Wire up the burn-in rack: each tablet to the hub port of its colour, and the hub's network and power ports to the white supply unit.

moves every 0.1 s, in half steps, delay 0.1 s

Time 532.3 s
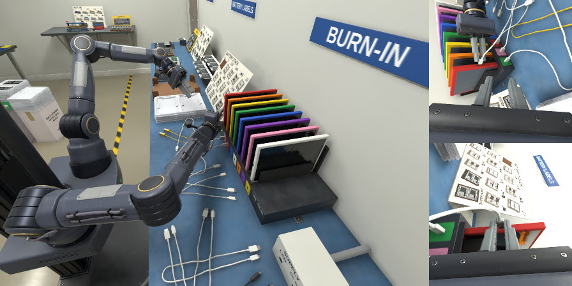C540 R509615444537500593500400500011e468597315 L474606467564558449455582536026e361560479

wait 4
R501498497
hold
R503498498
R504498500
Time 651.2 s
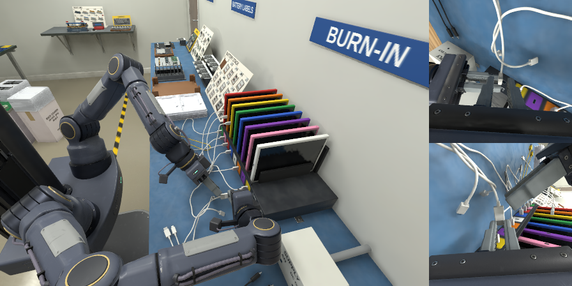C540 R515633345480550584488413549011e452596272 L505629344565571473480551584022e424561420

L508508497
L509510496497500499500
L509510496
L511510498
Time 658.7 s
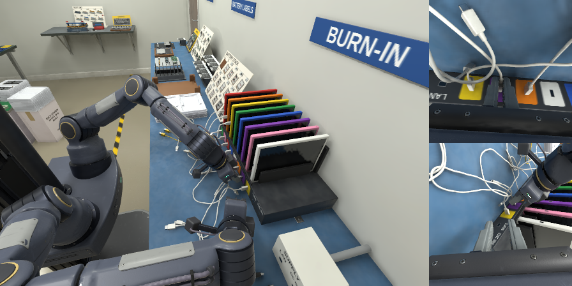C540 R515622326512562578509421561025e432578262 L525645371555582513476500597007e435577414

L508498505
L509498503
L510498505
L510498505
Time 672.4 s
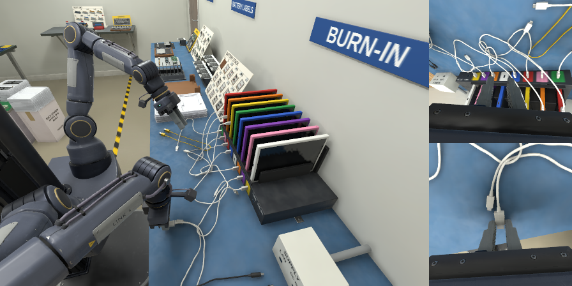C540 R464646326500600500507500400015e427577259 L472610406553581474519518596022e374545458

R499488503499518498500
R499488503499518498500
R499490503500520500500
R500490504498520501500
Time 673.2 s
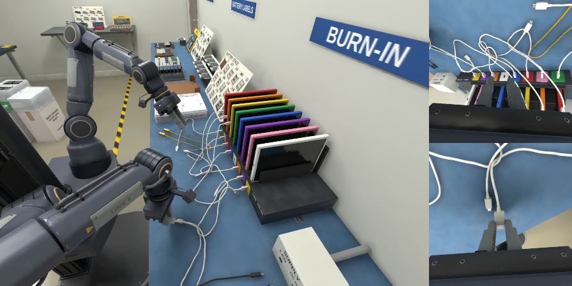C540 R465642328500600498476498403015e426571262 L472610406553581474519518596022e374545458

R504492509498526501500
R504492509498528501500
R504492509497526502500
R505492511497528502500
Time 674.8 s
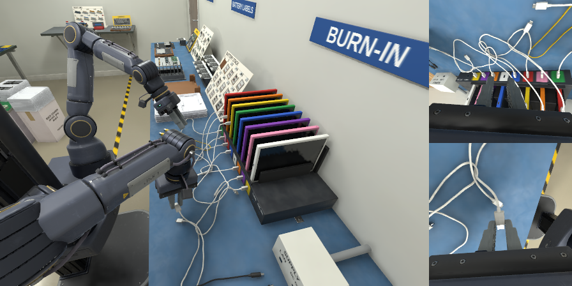C540 R472636338488599494412486454015e436566277 L472610406554581474519518596022e374545458

R505494511496528505500
R506494510499528506500
R506494510499528506500
R507494507499528506500
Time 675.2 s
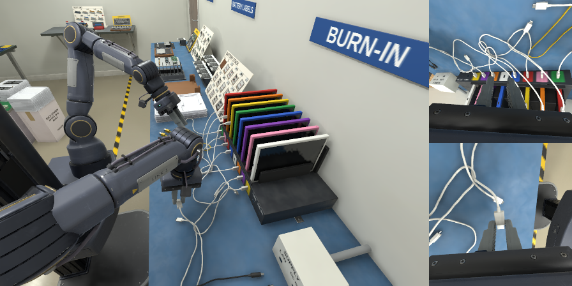C540 R473635340483598496405482475015e438565280 L472610406553581474519518596022e374545458

R505494508499526506500e513510506
R505494508500524507500
R508494509500526507500 L499500498
R508494509499528510500 L498500497
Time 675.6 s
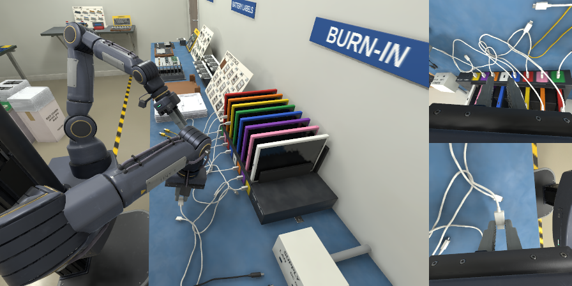C540 R475634342477597499403477493015e441567281 L472610406553581474519518596022e374545458

R508494512500528512500 L499500491498498501500
R509494511500530512500 L498500482496496500500
R509494511501530513500 L499502477496494500500
R511494510504530514500 L499502472496492500500
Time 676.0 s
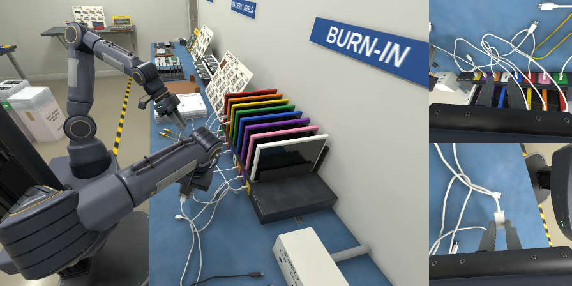C540 R478633344468594506407467517015e444569284 L473611403554580474517520597022e375545457

R511494510504532514500 L501502468494492502500
R509496511505532516500 L501504464494492502500
R509496513507532515500 L501504461493490500500
R512494511508532516500 L502504458493490500500
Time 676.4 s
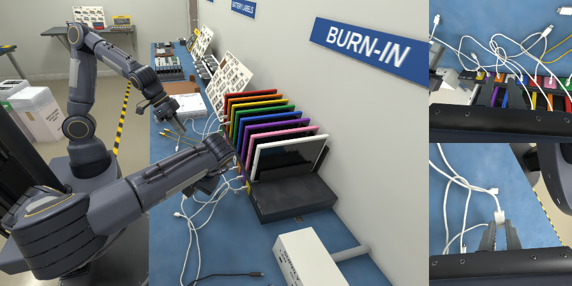C540 R480633347461590517417457535015e446571284 L473611396554580474511524596022e378545456

R512492511508532516500 L502504458493490500500e528502492
R512494511510532515500e509522487 L502504456491488501500
R510494512511530514500 L503506453491488501500
R512494511512530516500 L505506452490488499500
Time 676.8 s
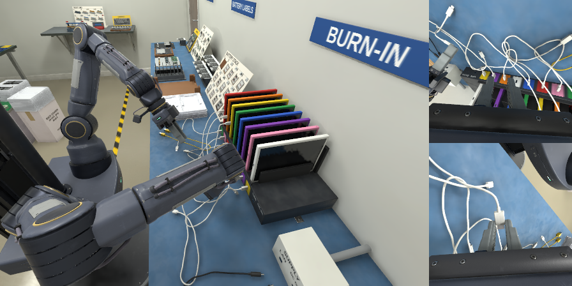C540 R483631349456583535435444551015e447575281 L474613386556578474501531595022e386545452

R510494512514530515500 L504506455490488499500
R509494511513530513500 L502506456492488498500
R509494511515530512500 L502506456492490498500
R511494510515528512500 L505508459492490498500
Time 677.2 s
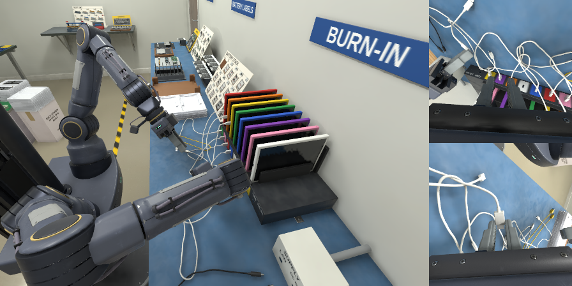C540 R486630351457575550451434557015e447577279 L475614377559576474494536593022e390544448

R509494511514526510500 L506508461493490500500
R509494511514526507500 L505506463493492500500
R508494509514526507500 L503508467492492498500
R505496508514522507500 L503508472493492497500
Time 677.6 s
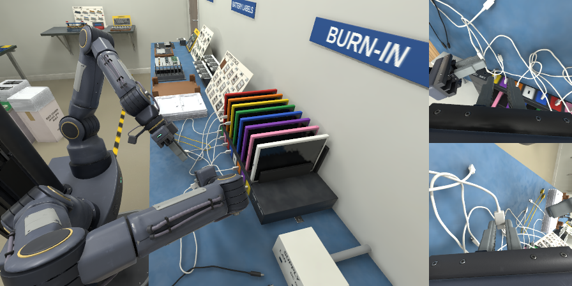C540 R488630353464566566468425557015e444579274 L477616368561575474488541590022e395545442

R505496508513520506500 L504512473494494499500
R507496507513520506500 L509514473494494499500
R507496507512518504500 L512516474493494500500
R506498506511516502500 L514516474492494498500e530510481
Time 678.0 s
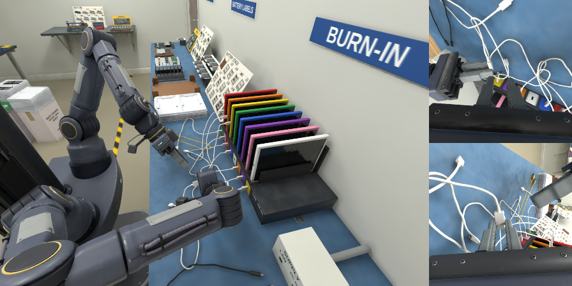C540 R490629355472557577480418554015e442580270 L479619362563573474484545588022e399545437

R504496507509514503500 L514518477493494497500
R502496506507510503500 L511516481496494498500
R500496504506508501500 L508514483496496498500
R499496503504506500500 L507510488497498499500
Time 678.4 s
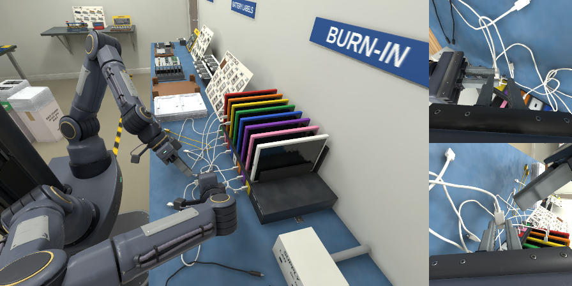C540 R491629356478551583487414549015e440581266 L482624357565571474480549585022e406547431

R499498503503504501500 L507504496497498499500
L504502500
hold
hold
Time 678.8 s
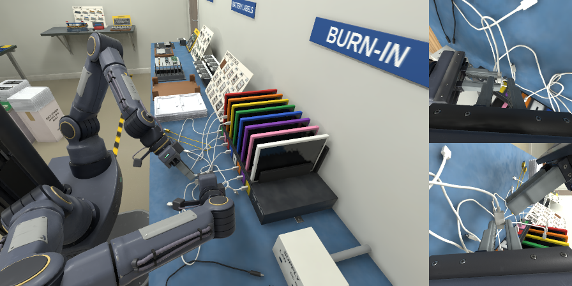C540 R492629356480550584488413549015e439581266 L484625356565571473480550584022e407548430

hold
L498500501
L500502500
L503504498
L508508497
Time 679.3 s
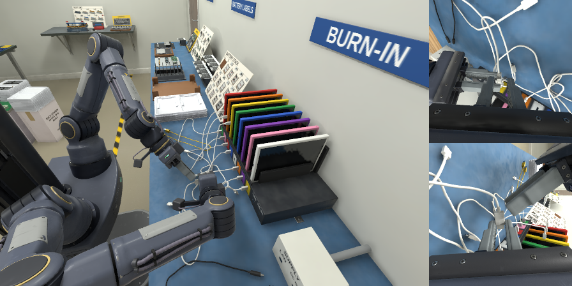C540 R492629356480550584488413549015e439581266 L484625356565571473480550584022e407548430

L511510495
L510512494
L508510495
L508508497
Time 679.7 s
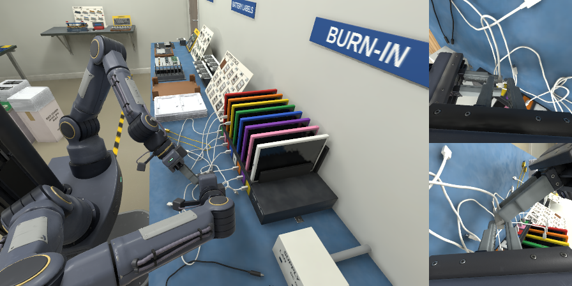C540 R492629356480550584488413549015e439581266 L487628354565571473480550584022e410550427

L506506498
L504504500
hold
hold
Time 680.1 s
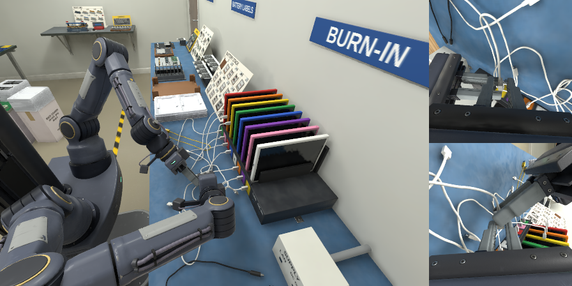C540 R492629356480550584488413549015e439581266 L488629354565571473480550584022e412550427

L498498501500500500493
hold
hold
hold
L497498502500500500494
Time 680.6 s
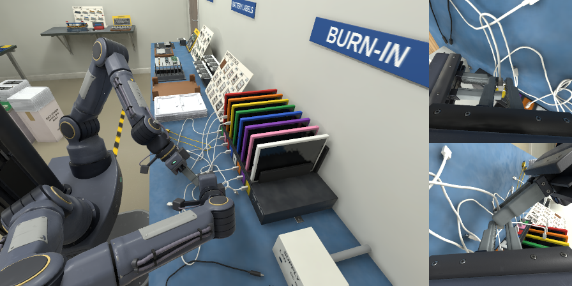C540 R492629356480550584488413549015e439581266 L488629353565571473480550584015e412550427

hold
L497498499500500500497
hold
L497498499499502498500
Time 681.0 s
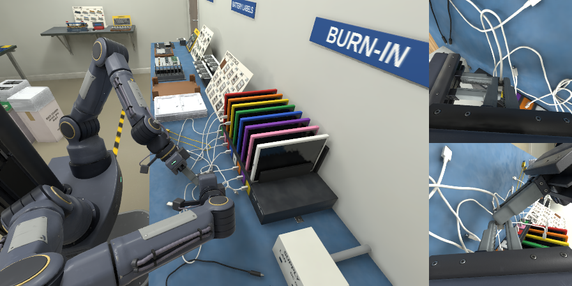C540 R492629356480550584488413549016e439581266 L488629354565571474479550584007e412550427

hold
L497498502500500500497
L497498499500500500500
L497498499
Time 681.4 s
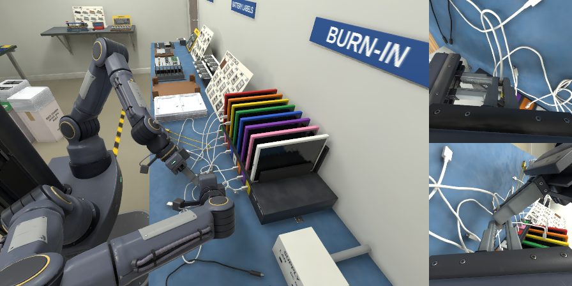C540 R492629356480550584488413548015e439581266 L488630354565571473479550584007e412550427

R498498504500500500512
R498498504
hold
hold
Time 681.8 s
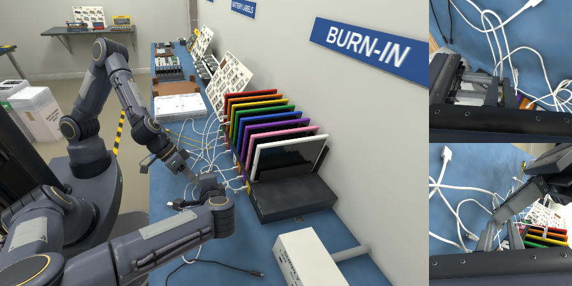C540 R492629356480550584488413548027e439581266 L488629353565571473480550584007e412550427

R497498499
R500494493
R505490485e498506494
R508484478
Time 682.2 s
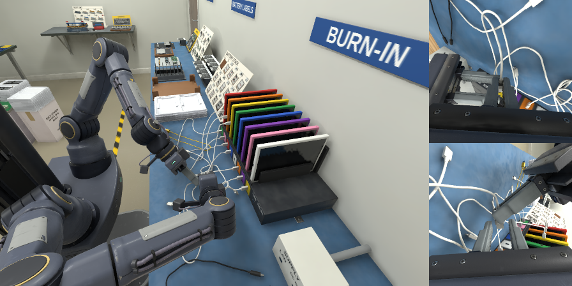C540 R492628355480550584488413548027e439581266 L488629353565571473480550584007e412550427

R508482476
R509482477
R509486480499502498500 L500498504
R509486485497506499500 L504494514504500502500
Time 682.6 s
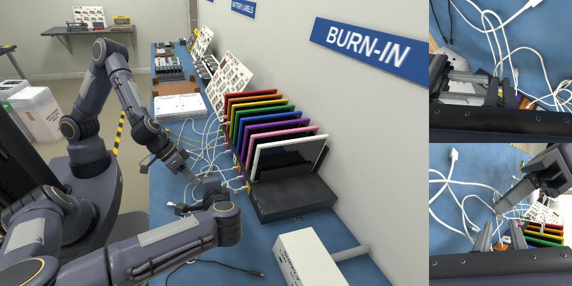C540 R495625349480550584488414549027e438581265 L488630354565571473480550584007e412550427

R510486486497508499500 L514492529511500502500
R511486488494512499500 L527486554519500504500
R511488488493514497500 L538482573528500506500
R512486490492516498500 L543480586531500508500
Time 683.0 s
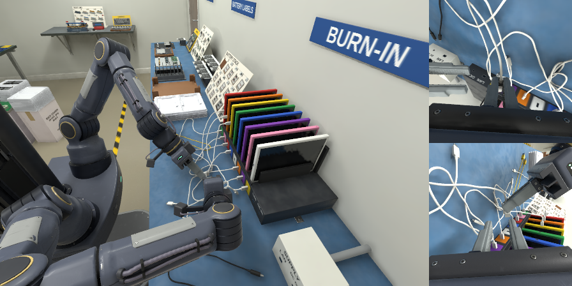C540 R497622347487553584491415552027e436578265 L493627362563575481479540589007e412551429

R512486490493518500503 L549482587533500507500
R511486491493518500500 L549490583530500507500e524522511
R511486491492518498500 L546500575528500506500
R512488492490518499497 L544512569525500505500
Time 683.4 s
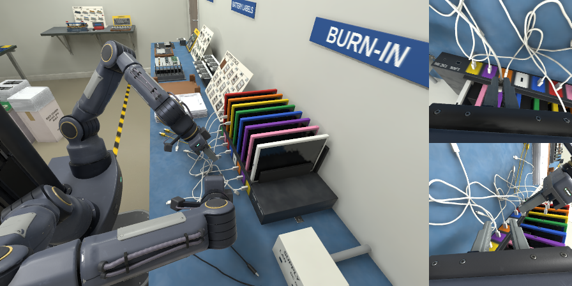C540 R500620344497557582498418557030e431573265 L504625380559581499477518596007e415554433

R509488492491518501500 L544522565525500505500
R507490493493516500500 L537530550519500504500
R508492495494514499500 L528534539511500502500
R505492497496510500500 L517538527504500500500
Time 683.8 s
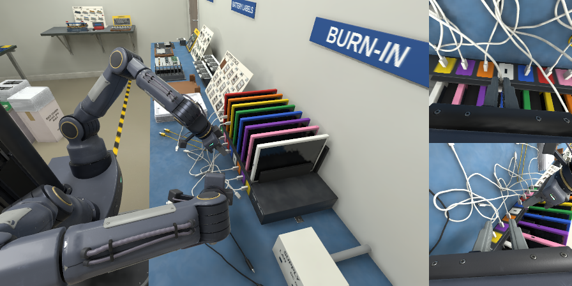C540 R503618342509563577506422562027e427566268 L513631392555583512477501597007e422560432

R503494501496508500500 L511540517
L505540508
R498498501500502500503 L503538505
L502532503
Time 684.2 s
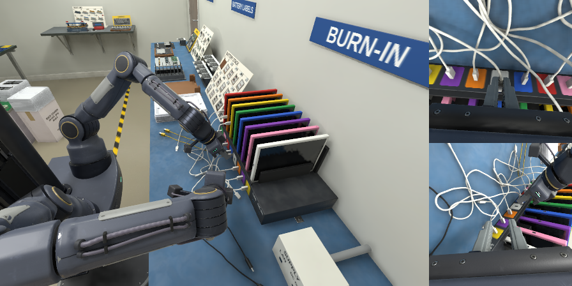C540 R504617342511564576509423564027e426565269 L515639395555582513477501597007e424563432

L502524503
R497498502500500500497 L502518503
L501512502
L498506501
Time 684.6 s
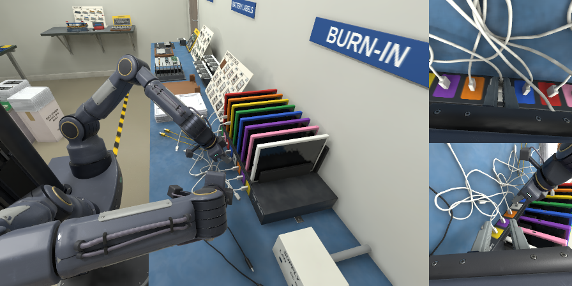C540 R504617342511564576509423563028e426565268 L517645395556582513477501597007e426565431

hold
hold
hold
hold
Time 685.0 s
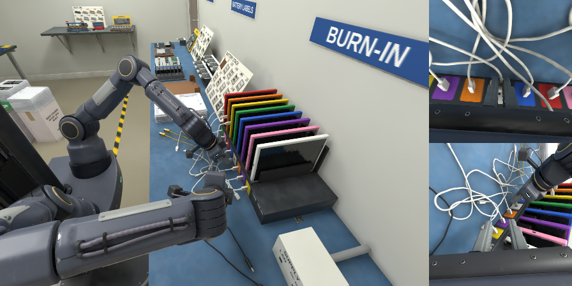C540 R504617342511564576509423563027e426565268 L516645395556582513477501597007e427565431

R498498501499500498503
hold
hold
L500498500
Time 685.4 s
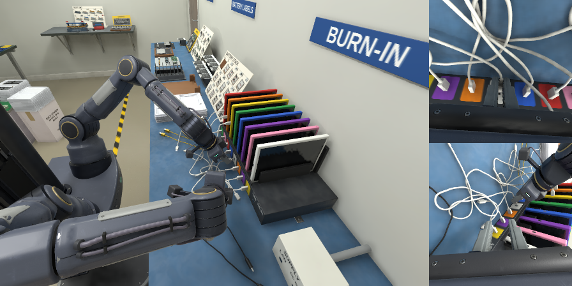C540 R504617342512564576509423563030e426564268 L516645395556582513477501597007e427565431

R497498499500500500497 L501496502
L501496502
L501498502
L501500502
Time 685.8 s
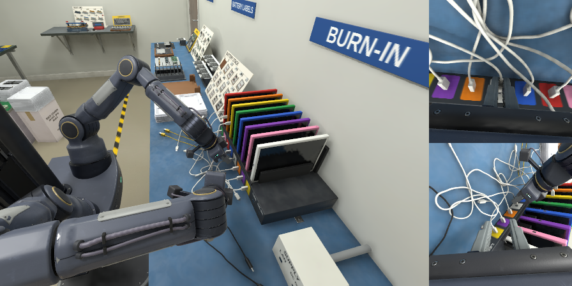C540 R504617342511564576509423563030e426564268 L517645395556582513477501597007e427565431

R497498502500500500497 L501498502
L502498503
L502498503
L504498502
